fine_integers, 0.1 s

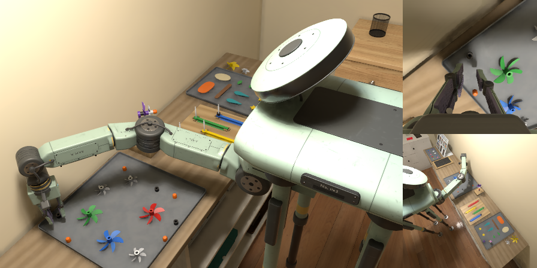R 771 378 57, 0 0 -100, -56 -83 0, 28. Base. Camera -98 742 1041, 44 -62 -65, -84 -54 -5
77065,37850,5669,-30042,9181,76,2779,0,0,0

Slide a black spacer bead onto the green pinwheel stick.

77826,37368,5669,-31035,5051,-56,2783,-16,-8,1
